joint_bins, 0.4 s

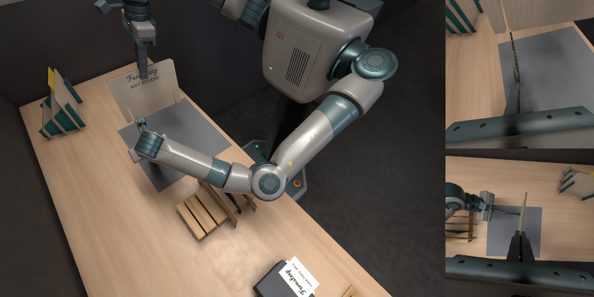R joints 124 45 -102 113 -75 88 72, 567 -233 333, 21 -2 -98, -10 -99 -1, 3. L joints 64 5 -60 73 78 -78 140, 660 -157 65, -6 -57 -82, -99 11 0, 3. Torso joints 730. Base. Camera 743 389 773, -36 -44 -82, -78 62 1

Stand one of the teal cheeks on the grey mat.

127 130 125 133 125 124 130 0 128 128 128 127 128 128 127 0 128 128 128 128
